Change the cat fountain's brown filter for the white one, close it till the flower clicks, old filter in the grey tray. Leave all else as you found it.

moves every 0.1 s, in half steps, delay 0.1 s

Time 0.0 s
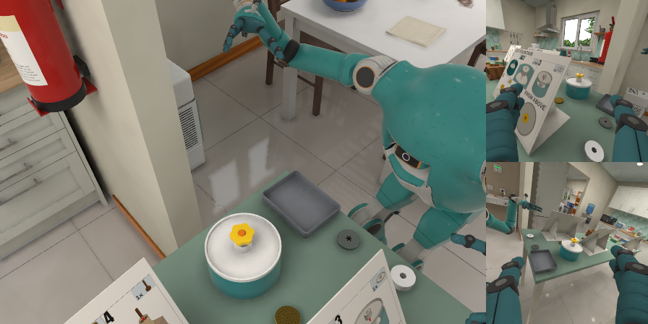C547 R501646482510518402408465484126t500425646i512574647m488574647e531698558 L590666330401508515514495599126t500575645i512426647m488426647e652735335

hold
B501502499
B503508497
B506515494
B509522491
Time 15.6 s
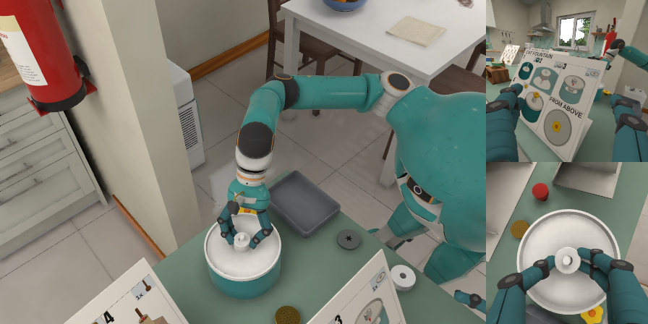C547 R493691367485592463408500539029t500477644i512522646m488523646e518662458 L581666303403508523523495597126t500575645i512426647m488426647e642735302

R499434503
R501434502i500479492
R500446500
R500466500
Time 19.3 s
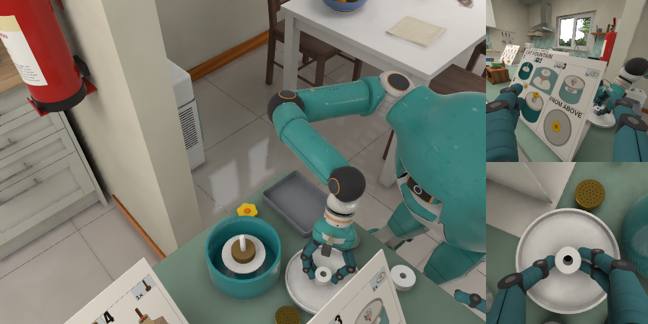C547 R538712357485593466407499538032t500475645i512525647m488524646e520667447 L581666303403508523523495597126t500575645i512426647m488426647e642735302

Rt500492500i500508500m500509500
Rt500484501i500516500m500520501
Rt500484501i500516500m500525501
Rm500524500
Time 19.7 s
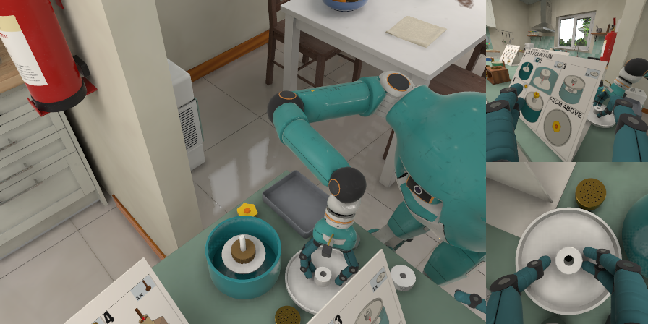C547 R538713357485593466407499538054t500463645i512536647m488534646e520667447 L581666303403508523523495597126t500575645i512426647m488426647e642735302

Rt500494500m500519499
Rm500513499
hold
Ri500501500m500502500
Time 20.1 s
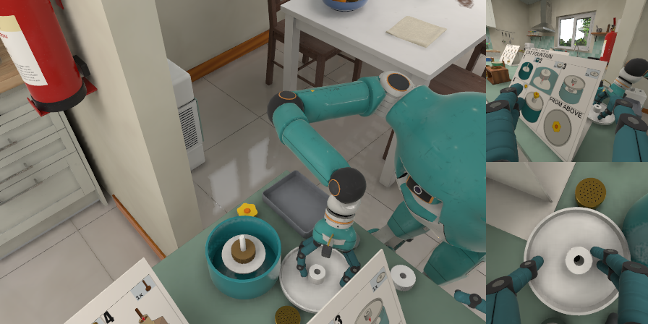C547 R538713357485593466407499538077t500455646i512543647m488554645e520667447 L581666303403508523523495597126t500575645i512426647m488426647e642735302

Rm500498501
Rm500495501
Rm500493501
Rm500491501
R500494500m500490501
R500478500m500490501
R500458500
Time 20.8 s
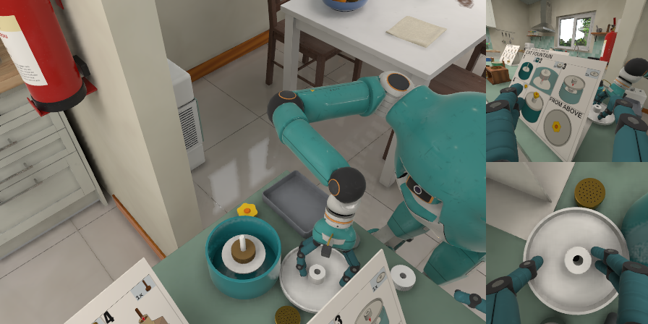C547 R538713357485593466407499538074t500455646i512544647m488549646e520667447 L581666303403508523523495597126t500575645i512426647m488426647e642735302

R496444501m500498500
R484434503
R465424508500502500500m500501500
R447422512
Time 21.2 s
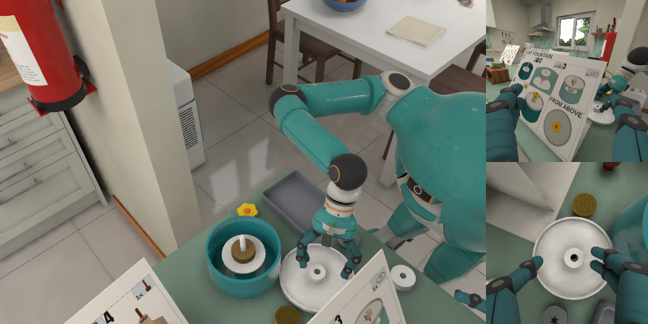C547 R537701357485593466407499538072t500455646i512544647m488543647e521662447 L581666303403508523523495597126t500575645i512426647m488426647e642735302

R433430515497504499500
R423438517
R418446519500504500500
R414456520500504500500
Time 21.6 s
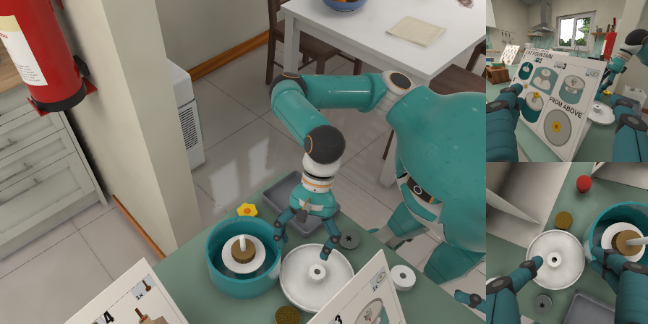C547 R523686360485593466408500540072t500455646i512544647m488544647e521656451 L581666303403508523523495597126t500575645i512426647m488426647e642735302

R410466521498504501500
R410480521498504501500
R416494519
R433508515
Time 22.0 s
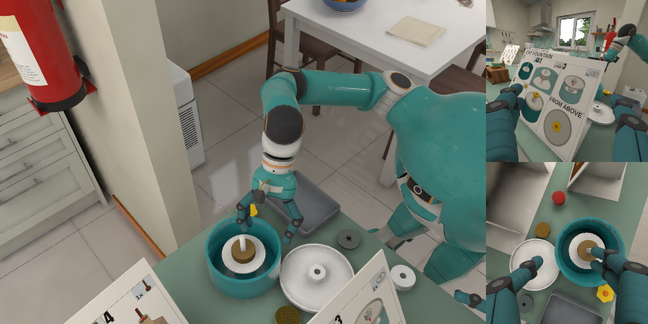C547 R506678364484593466409500542072t500455646i512544647m488544647e521654454 L581666303403508523523495597126t500575645i512426647m488426647e642735302

R457518509499502503500
R476516504
R492506501500502500500
hold
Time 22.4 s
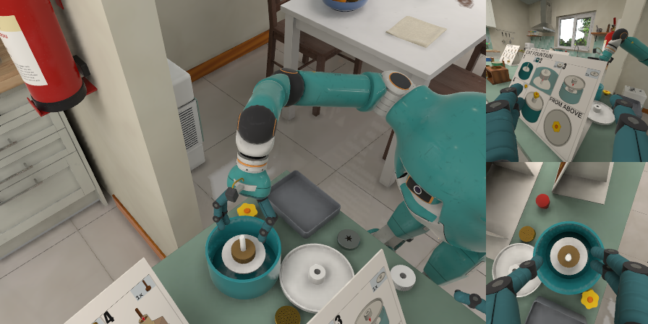C547 R493681367484592465410500543072t500455646i512544647m488544647e520656455 L580666303403508523523495597126t500575645i512426647m488426647e642735302

R502500499
hold
hold
R501514502
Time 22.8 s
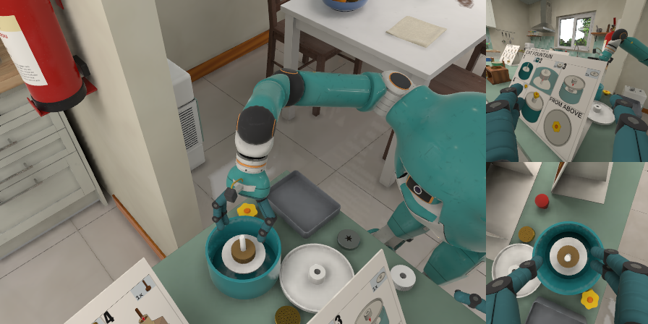C547 R493681367484593466410500544072t500455646i512544647m488544647e520656454 L581666303403508523523495597126t500575645i512426647m488426647e642735302

R501530502
R499546503
R501556502
R500562500e490526514
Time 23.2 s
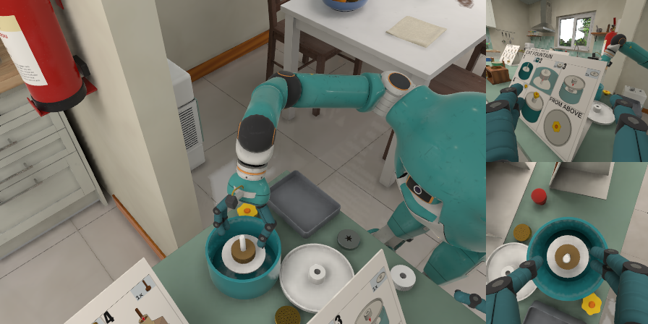C547 R493688367484592466410500544072t500455646i512544647m488544647e519659456 L581666303403508523523495597126t500575645i512426647m488426647e642735302

R500558500
R500544500
R500528500
R500516500
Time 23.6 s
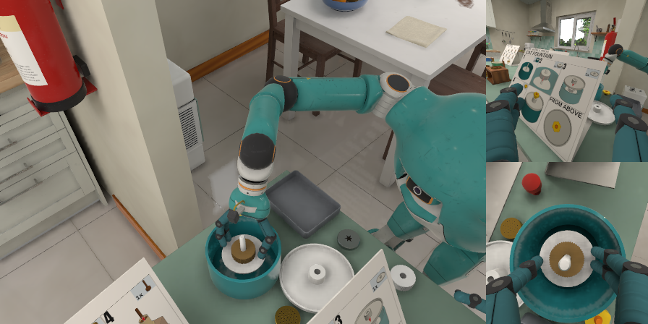C547 R493699367484592466410500544072t500455646i512544647m488544647e517664459 L581666303403508523523495597126t500575645i512426647m488426647e642735302

hold
hold
Rt500504500i500496500m500496500
Rt500512500i500488500m500488500
Rt500512500i500488500m500488500
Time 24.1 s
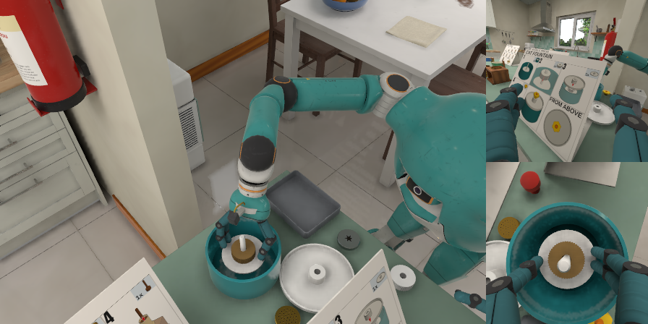C547 R493700367483592465410500544072t500455646i512544647m488544647e517665459 L581666303403508523523495597126t500575645i512426647m488426647e642735302

Rt500512500i500488500m500488500
Rt500512500i500488500m500488500
Rt500499500i500499500m500488500
Rt500506498i500495499m500498500
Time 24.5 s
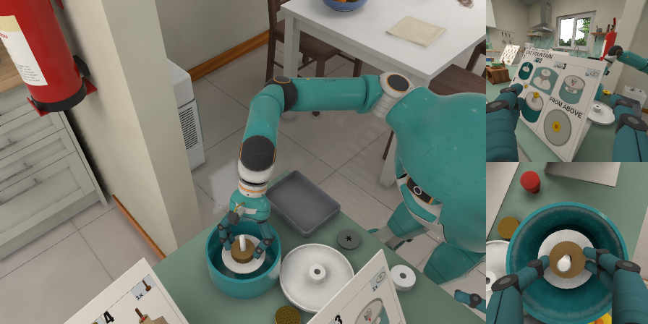C547 R493700367483592466410500544048t500467646i512531647m488533646e517665459 L581666303403508523523495597126t500575645i512426647m488426647e642735302

Rt500518494i500486496m500491498
Rt500530490i500479494m500484496
R500504500500500500500t500531489i500477493m500481495
R500502500t500531489i500475492m500479494
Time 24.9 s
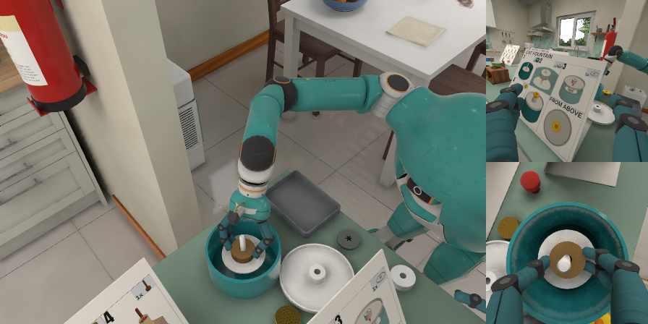C547 R493700367483592466410500544046t500468645i512530647m488531646e517665459 L581666303403508523523495597126t500575645i512426647m488426647e642735302

R500490500
R500474500
R500452500
R501438502
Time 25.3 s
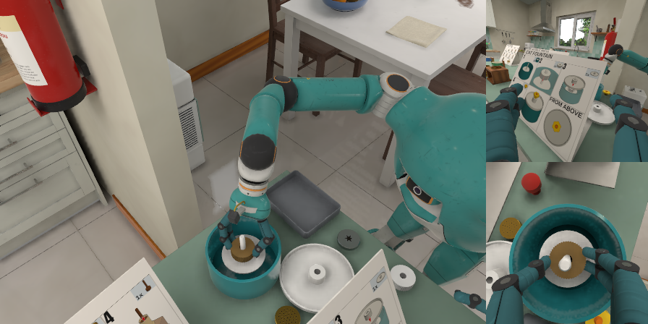C547 R493698367483592466410500544045t500469645i512530647m488531646e517664459 L580666303403508523523495597126t500575645i512426647m488426647e642735302

R500432500
R500434500
R500446500
R500464500
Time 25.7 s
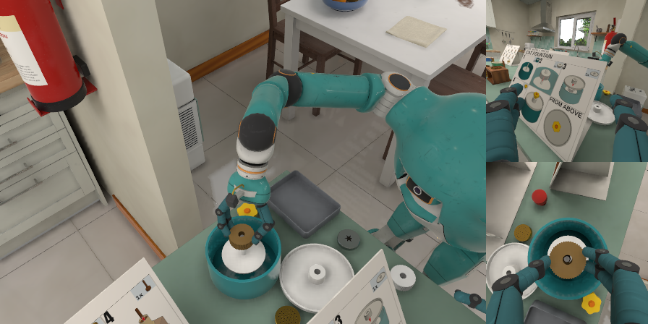C547 R493684367483592466410500544045t500469645i512530647m488531646e520657456 L581666303403508523523495597126t500575645i512426647m488426647e642735302

R500482500
hold
hold
hold
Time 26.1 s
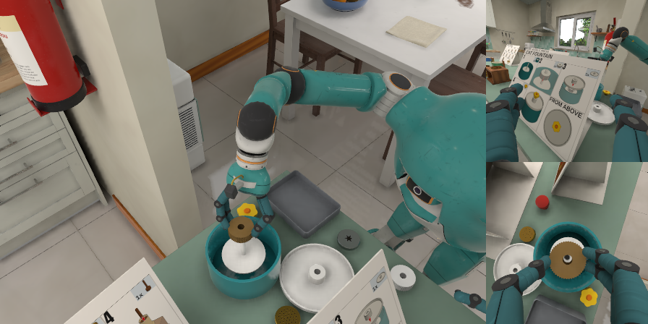C547 R493679367483592466410500544045t500469645i512530647m488531646e521654454 L581666303403508523523495597126t500575645i512426647m488426647e642735302

hold
R510492509
R521486524
R541492545
R556506561
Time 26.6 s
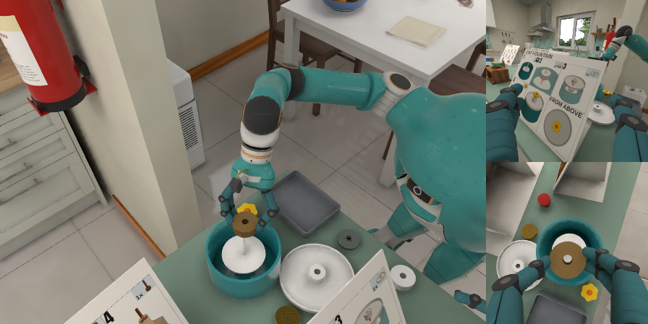C547 R495677370483592466410500544045t500469645i512530647m488531646e520654457 L580666303403508523523495597126t500575645i512426647m488426647e642735302

R563520571
R569530575501498497500
R569540575
R568546571e500512577
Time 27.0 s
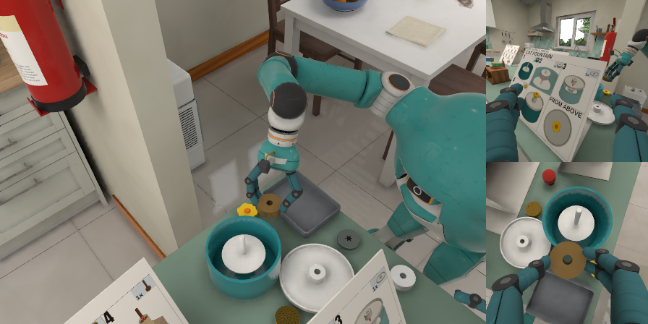C547 R511682386483592465410500543045t500469645i512530647m488531646e518656474 L581666303403507523523495597126t500575645i512426647m488426647e642735302

R565554568
R562560567502498499500
R558568562
R552568556
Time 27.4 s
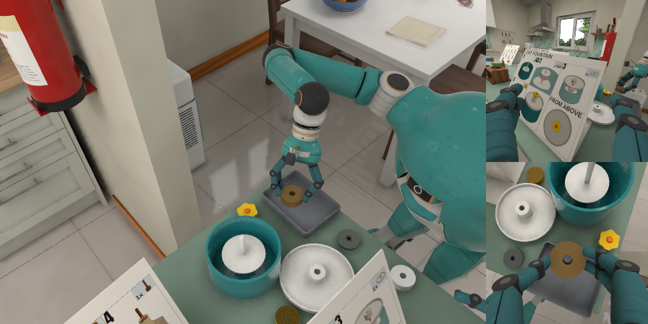C547 R523692399483592465410500543045t500469645i512530647m488531646e518660491 L581666303403507523523495597126t500575645i512426647m488426647e642735303

R538564542
R524558525
R510554511
R503548503e499516509
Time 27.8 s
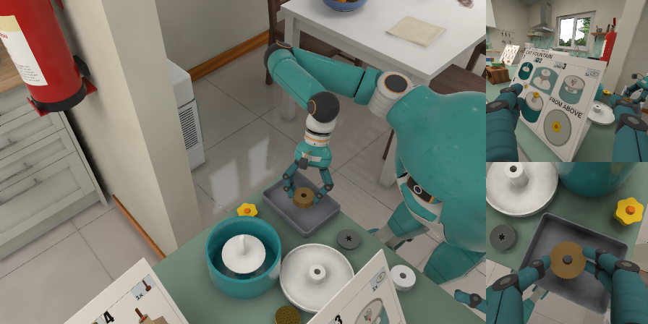C547 R532707409484592465409500543045t500469645i512530647m488531646e520665500 L581666303403508523523495597126t500575645i512426647m488426647e642735303

R500536500
R500522500
R500512500
hold
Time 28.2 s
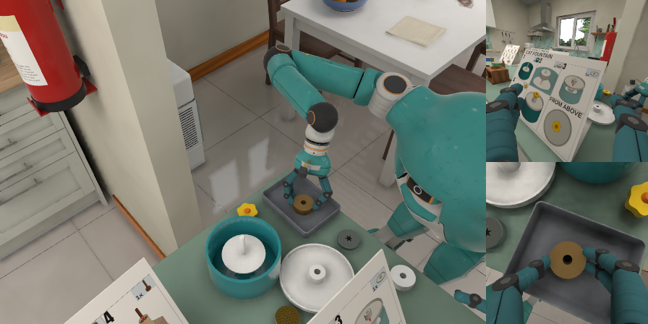C547 R532714409484592465409500542045t500469645i512530647m488531646e519668501 L581666303403508523523495597126t500575645i512426647m488426647e642735302

hold
Rt500516496i500487497m500489498
Rt500501500i500499500m500500501
Rt500499500i500501500m500501500
Rt500498500i500503500m500503500
Rt500497500i500504500m500504500
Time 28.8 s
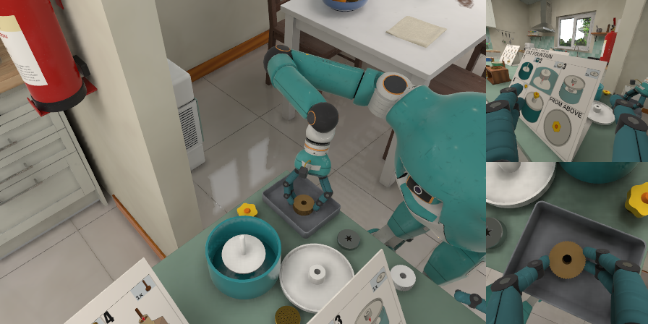C547 R532714409483592465409500542048t500466646i512532647m488531646e519668501 L581666303403508523523495597126t500575645i512426647m488426647e642735302

Rt500493500i500509500m500509501
Rt500488500i500511500m500516501
Rt500491500m500518501
Rm500517500
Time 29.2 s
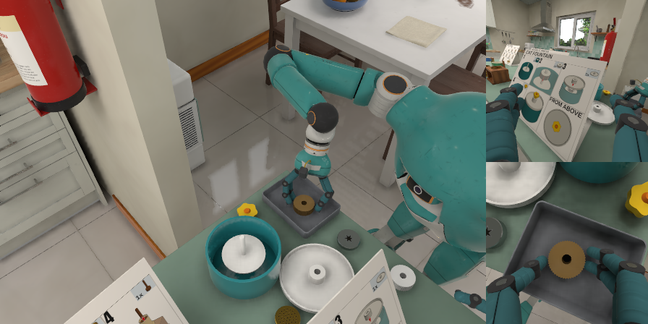C547 R532714409484592465409500542057t500461646i512538647m488534646e519668501 L581666303403508523523495597126t500575645i512426647m488426647e642735302

Rt500499500m500513500
Rm500509500
hold
Rm500503500
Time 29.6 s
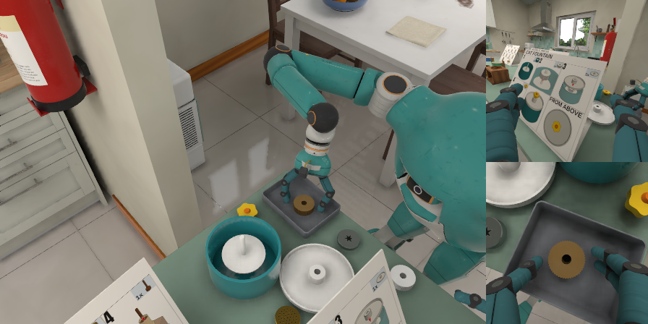C547 R532714409483592465409500542076t500455646i512544647m488551646e519668501 L581666303403508523523495597126t500575645i512426647m488426647e642735302

Rm500501501
Rm500500501
R500494500m500499501
R500478500m500498501
R501462497m500495500
R504456494500498500500m500494500
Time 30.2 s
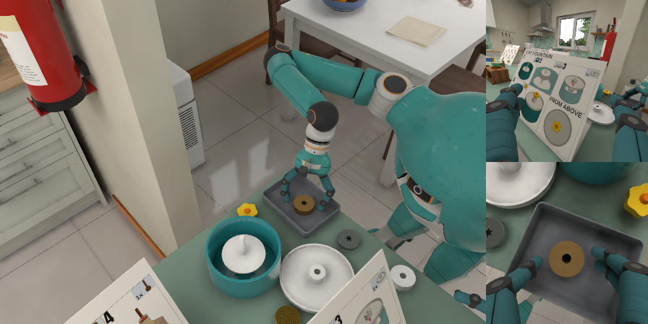C547 R532712409484592466409500542075t500455646i512544647m488550647e519667501 L580666303403508523523495597126t500575645i512426647m488426647e642735302

R517462481500496500500
R537468459500492500500
R553478441500488500500e486478424
R567484427500484500500e485484405
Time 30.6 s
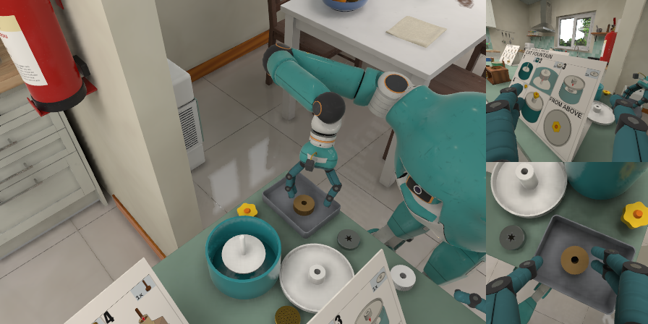C547 R536704405485592465408500540073t500455646i512544647m488545647e518664494 L580666303403508523523495597126t500575645i512426647m488426647e642735302

R572488423499482498500e493486396
R574492421499480498500
R574496421498480501500
R576498420498480501500
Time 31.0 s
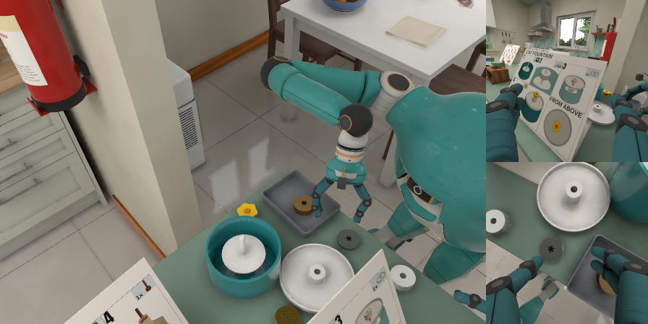C547 R551701388490593463404500527073t500455646i512544647m488544647e517660472 L580666303403508523523495597126t500575645i512426647m488426647e642735302

R576500420498480501500
R573502419498480501500
R570504422497482499500
R567506427497484499500e537494419
